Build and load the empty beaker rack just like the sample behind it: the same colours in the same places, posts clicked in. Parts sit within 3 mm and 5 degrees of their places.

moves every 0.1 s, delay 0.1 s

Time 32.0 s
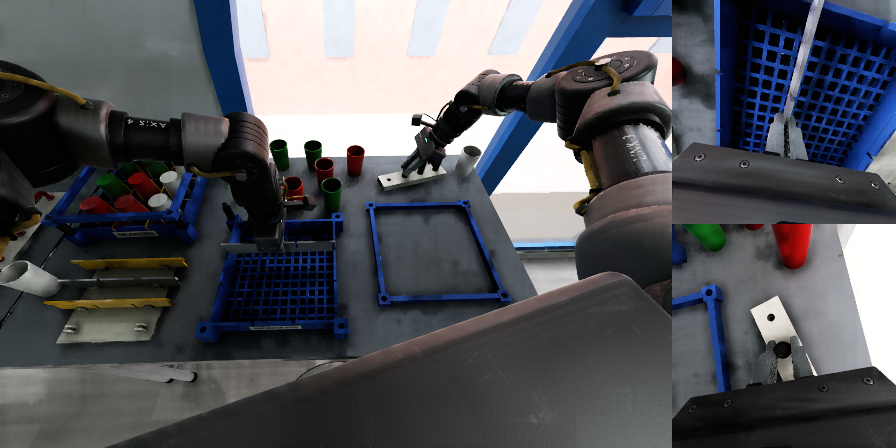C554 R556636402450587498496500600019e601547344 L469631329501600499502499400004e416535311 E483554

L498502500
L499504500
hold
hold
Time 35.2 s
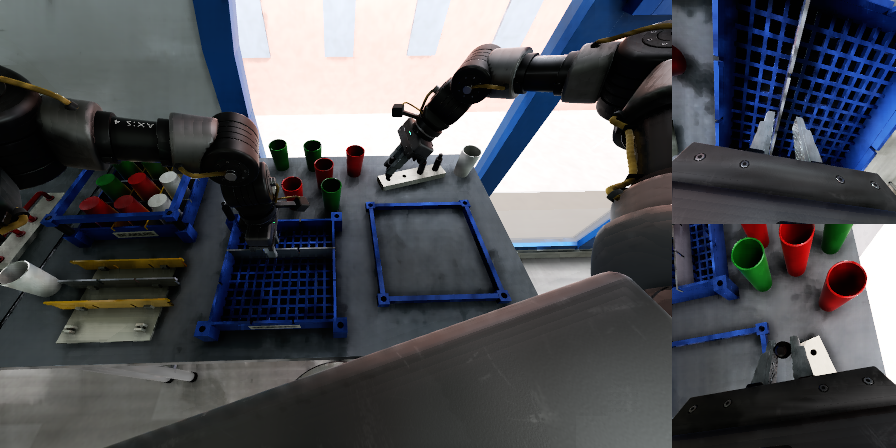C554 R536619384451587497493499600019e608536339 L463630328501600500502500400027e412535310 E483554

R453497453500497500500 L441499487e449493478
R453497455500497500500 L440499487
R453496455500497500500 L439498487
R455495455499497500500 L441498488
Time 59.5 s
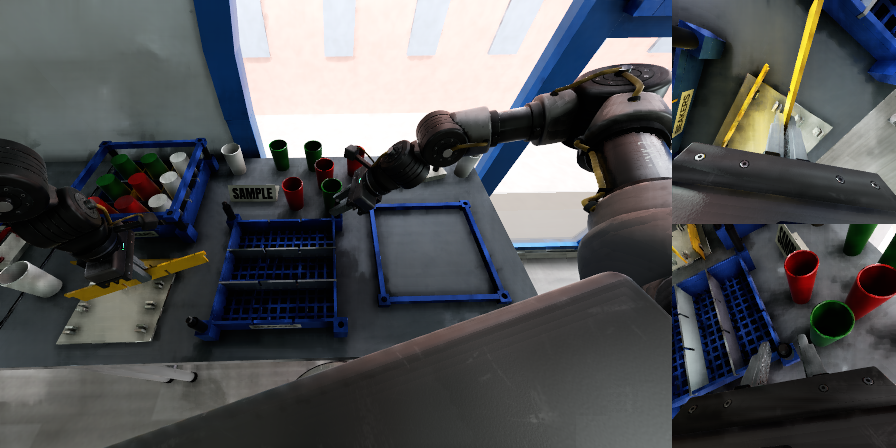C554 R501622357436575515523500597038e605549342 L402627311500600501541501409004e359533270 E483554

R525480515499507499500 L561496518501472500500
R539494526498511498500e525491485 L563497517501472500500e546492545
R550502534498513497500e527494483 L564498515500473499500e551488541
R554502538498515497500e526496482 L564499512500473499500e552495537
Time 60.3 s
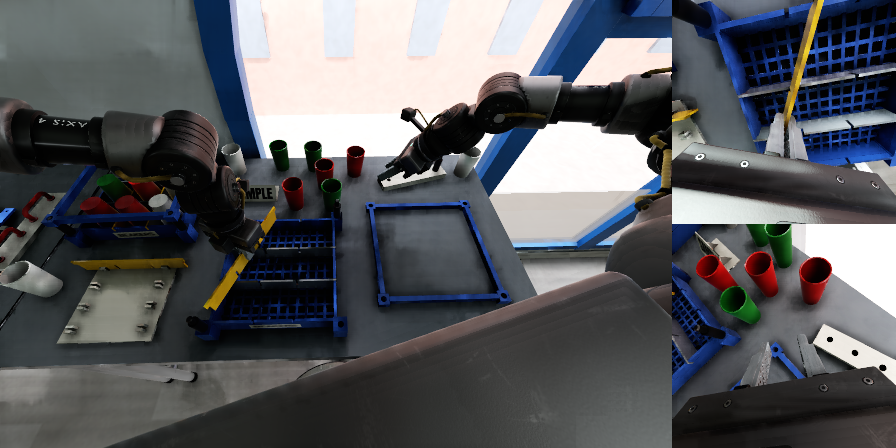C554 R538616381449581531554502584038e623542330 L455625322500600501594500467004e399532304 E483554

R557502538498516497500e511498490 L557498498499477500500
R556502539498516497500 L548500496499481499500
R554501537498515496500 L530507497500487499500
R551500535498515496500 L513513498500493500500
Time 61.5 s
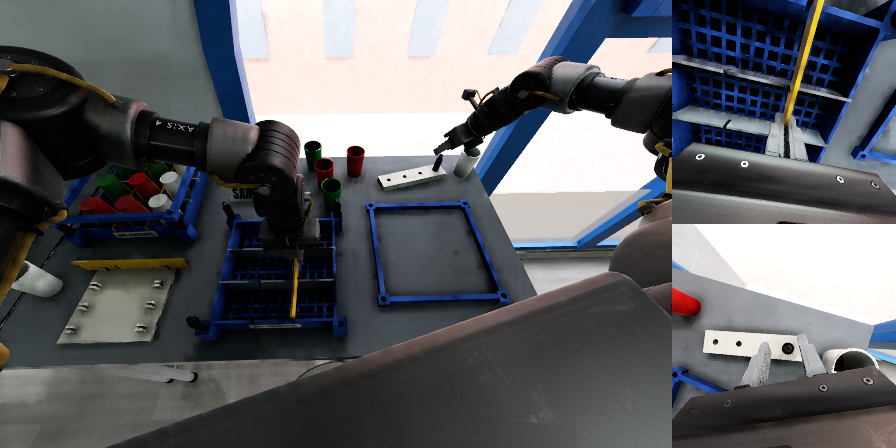C554 R583622411473587542585501553038e626543328 L480629321500600500600500502004e426534312 E483554

hold
R500508500 L500501502501499500500
R501517500 L499503504
R501524500 L499505502
R501525501e496509505 L499505500
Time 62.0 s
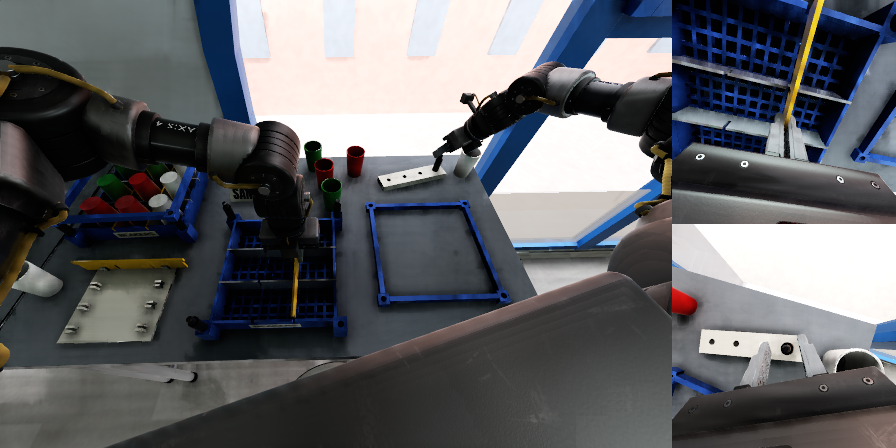C554 R584626412474587542585500553038e625545328 L480629322500600501600500502004e425535312 E483554

R500521500e496507504 L499503499
R500515500501500500462 L499503498
R500510500 L499503497
R500505500 L499504497
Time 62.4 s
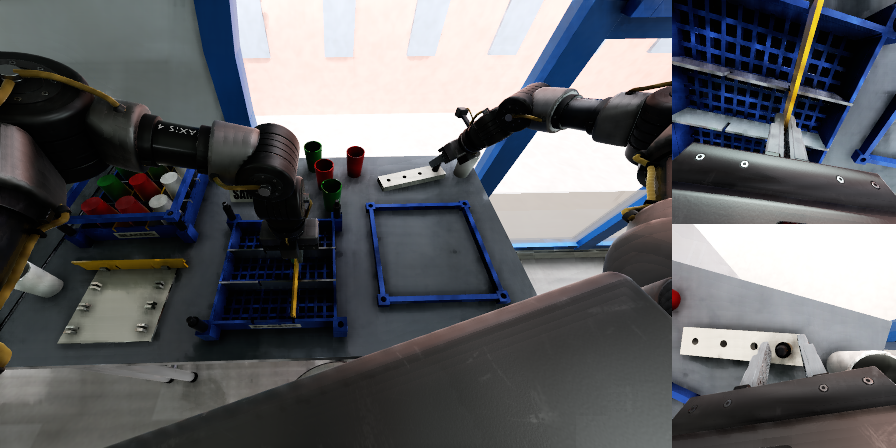C554 R584635412473587542585500553037e624549330 L480630322500600501600500502004e425535312 E483554

L499502498
L500500497
hold
L500500497
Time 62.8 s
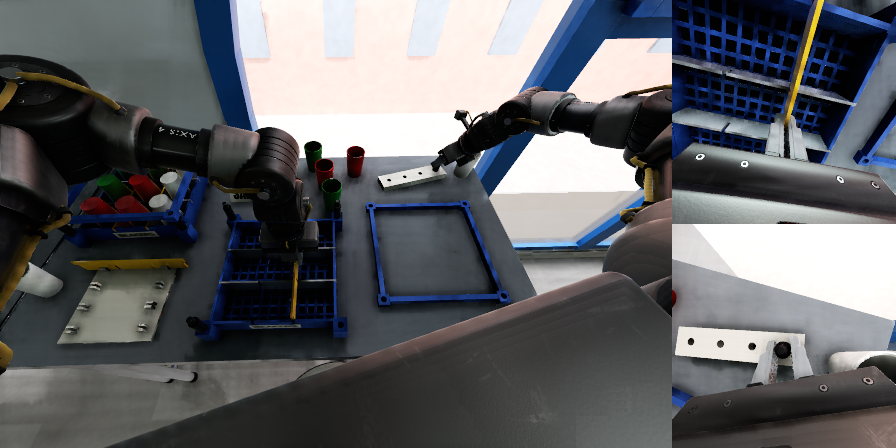C554 R584636412473586543585500553019e624549329 L479631321500600501600500503004e425536312 E483554

L500502498
L500504500
hold
hold
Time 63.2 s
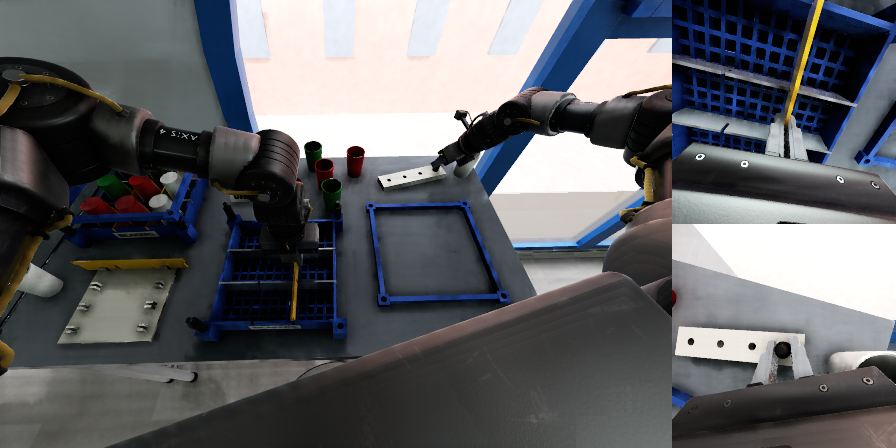C554 R584636412474586543585500553019e624549329 L479632321500600501600500502004e425537313 E483554

L500500500
hold
L499501500
L500504501
L500508501
L500509501
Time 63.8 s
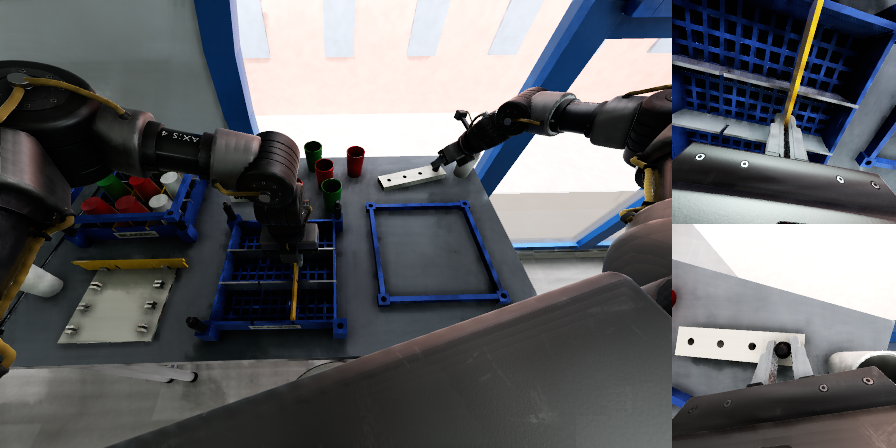C554 R584636412474586543585500553019e624549329 L479633321500600501600500502004e425538313 E483554

L500507501
L500504500
L499503499501500499500
L497503500
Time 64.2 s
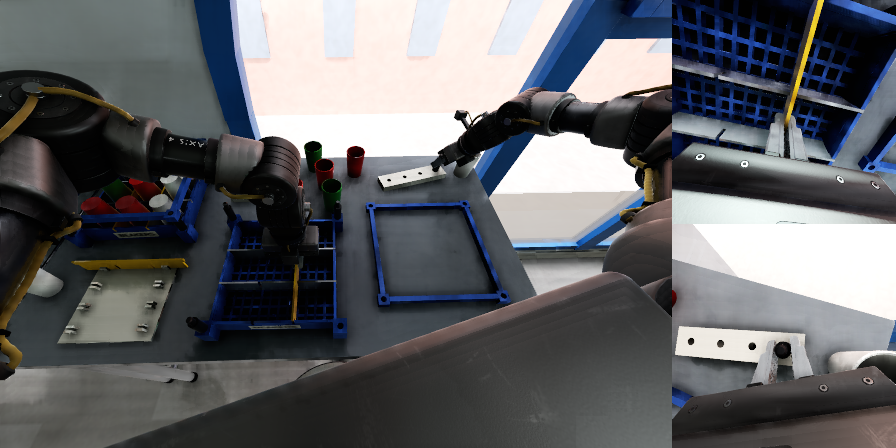C554 R584636412473586543585500553019e624550330 L479636321500600500600500502004e426540313 E483554

L496504500
L496501500
L496501500
L497504500
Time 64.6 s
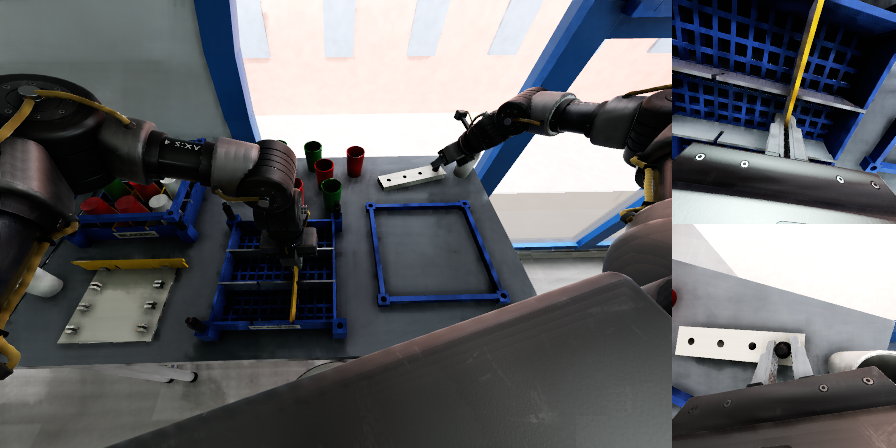C554 R584636412473586543585500553019e624549329 L478636321501600501600499502004e424540313 E483554

L498507500
L499506500
L500504500
L501504500
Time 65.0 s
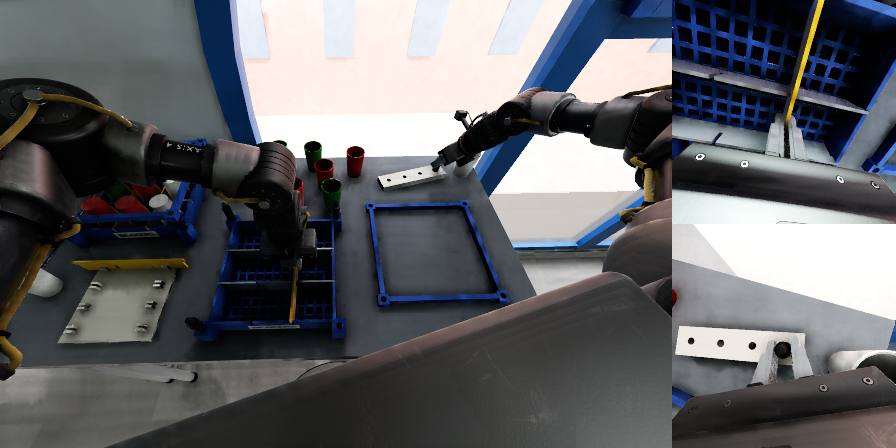C554 R584636412473586543585500553019e624550330 L478638321501600501600499502004e424541313 E483554

hold
L502504501
L503505501
L502507500
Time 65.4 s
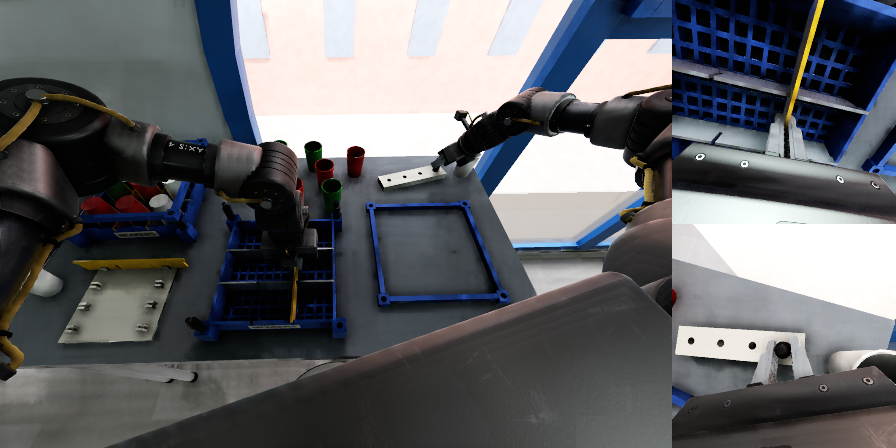C554 R584636412474586543585500553019e624550330 L479638321500600501600500502004e425541313 E483554

L500508500
L499506501
L499505501
L500504500
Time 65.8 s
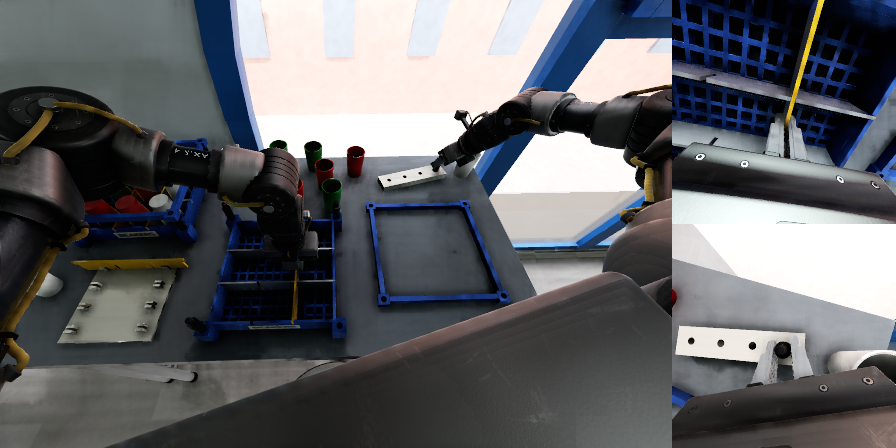C554 R584636412473586543585500553019e624549330 L479641321501600501600499502004e425544313 E483554

hold
hold
R500488501 L500502500500500500519
R499475500500499500500 L500501500
R497465496500497500500
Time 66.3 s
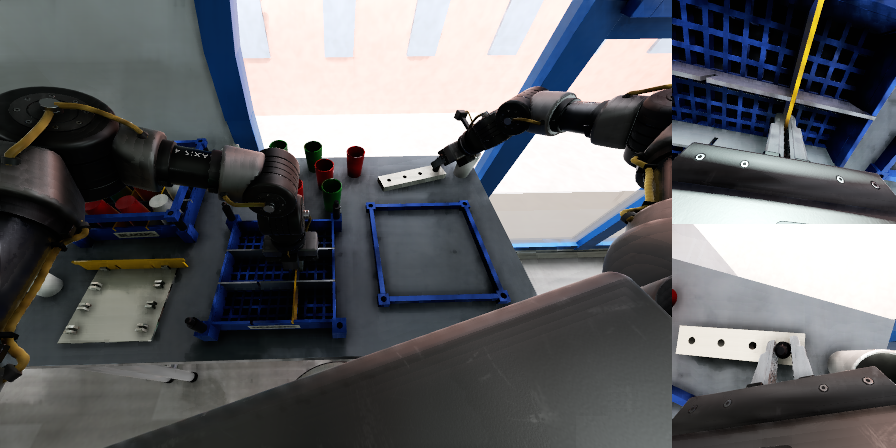C554 R584635412474586543585500553019e624549329 L479641321500600501600500502009e425544313 E483554

R493464488500493500500 L500497499
R483473474499485500500 L500486499
R473486461499476500500 L499474500500500500504
R465494451500469500500 L495466500500502500500
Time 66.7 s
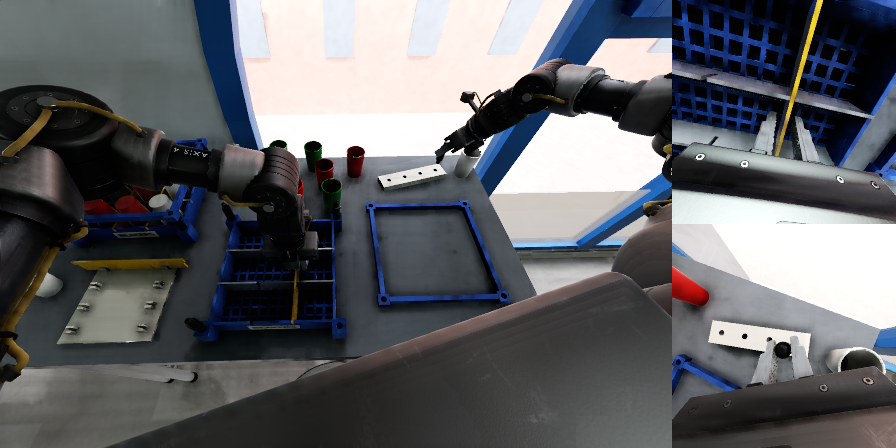C554 R580621406469586539578500562019e628543325 L479639321501600501600499502023e425542313 E483554

R462496445500465500500e508494492 L489466500500505500500e489468494
R460497441499462500500e503493496 L476475500500510500500e479474492
R461498441499462500500e498496501 L463487499500515500500
R462498442499462500500e495496505 L451496500499521500500
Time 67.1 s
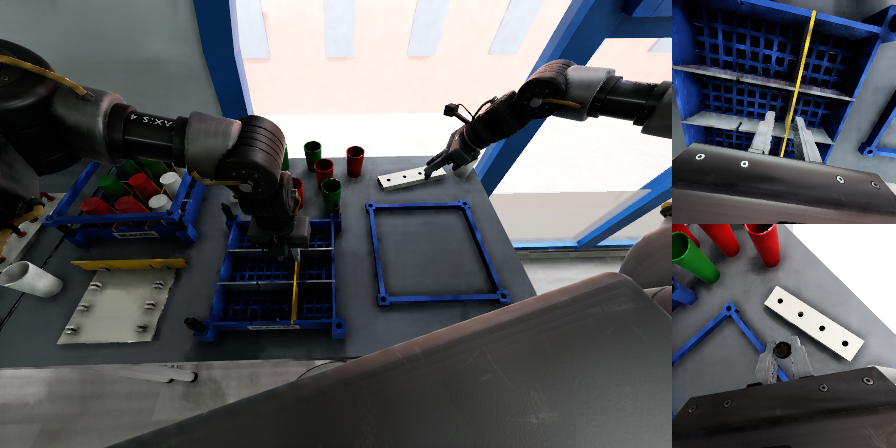C554 R564619384454587520539499592019e631540322 L473626321500600501600500494027e418531311 E483554

R463496443499462500500e491493509 L442501502499525500500
R463496442499462501500e486492513 L438502502500526500500
R463497441499462501500e482492517 L437502501500527501500
R464497440499462500500e474491522 L437501500500527501500
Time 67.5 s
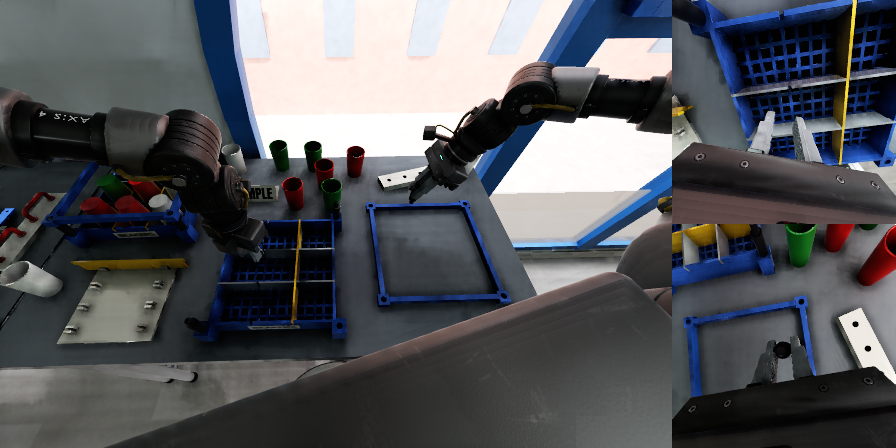C554 R549618359451587493485499599019e629538325 L451625321501600501592499461027e399528303 E483554

R466497440500463500500e470490523 L438502500500527500500
R465496440500462500500 L437503502500528500500
R465496441499462500500 L437504502500528501500
R466496442499463500500 L439503502500527501500
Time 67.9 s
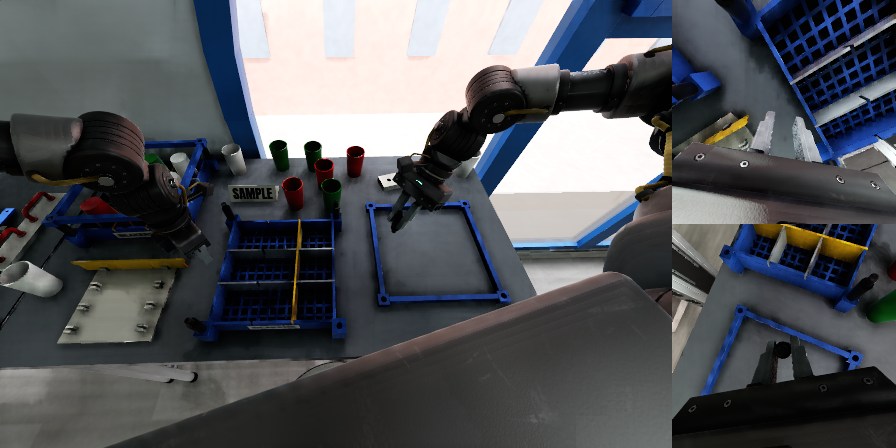C554 R534616334462587469435499576019e616534334 L424626322501600500569500428027e380526291 E483554

R467496443499463500500 L440503501500527500500
R468496443499462500500e425489526 L441502501500527500500e474505473
R468496443499463500500e416488520 L441502500500527501500e477507475
R468495445500464500500 L445503500500525501500e481509478
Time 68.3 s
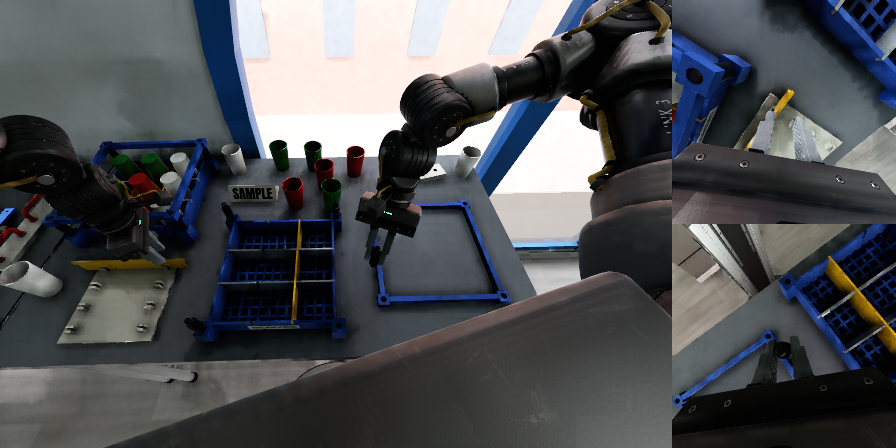C554 R520615310485587453405500530019e589529346 L398627323501600500536500407027e367527279 E483554

R469497449500466500500 L451504501500522500500e484511481
R475504458499472500500 L467509500500515500500
R482512470499479500500 L484513500500508501500
R491518484500488501500 L496509501
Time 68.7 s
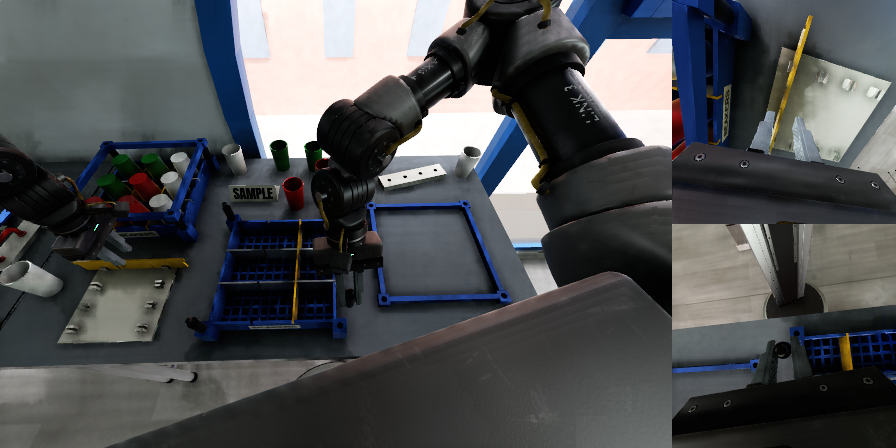C554 R508614289510587451402501482019e553527349 L378630323501600500505500400027e361532271 E483554

R497520494500495501500 L501502501
R500514498
hold
hold
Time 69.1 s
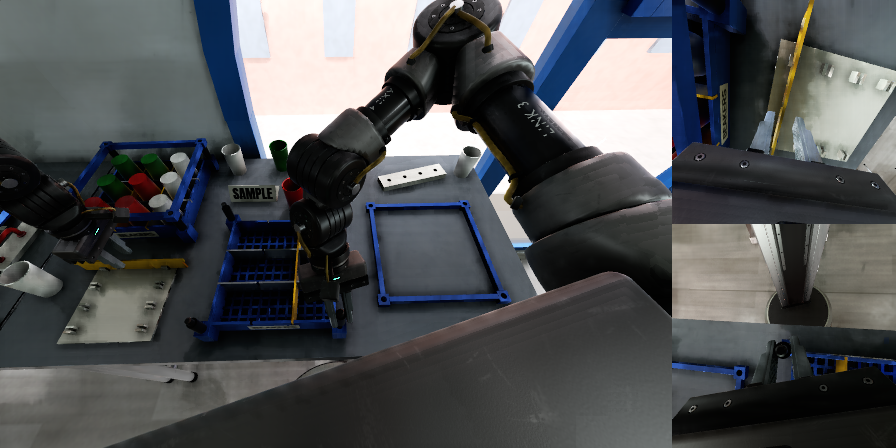C554 R505621284515587452405500470019e541533348 L376632323500600500503500400027e360533271 E483554

hold
hold
hold
hold
